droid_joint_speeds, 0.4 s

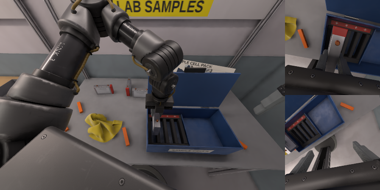R joints 152 39 -114 126 -77 48 172, 373 -268 1206, 0 0 -100, 0 -100 0, 110. L joints 119 8 -106 125 -64 17 46, 384 58 1011, 0 1 -100, 32 -95 0, 27. Torso joints 721. Base. Head 22 47. Camera 125 26 1416, 63 26 -73, 37 -93 0

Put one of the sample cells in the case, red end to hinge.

[0.00, 0.03, -0.01, 0.02, 0.00, -0.01, -0.01, 0.00, -0.04, -0.05, -0.02, -0.02, 0.02, -0.06, 0.05, 0.89, 0.004, 0.000, 0.000, 0.000, 0.00, 0.00]
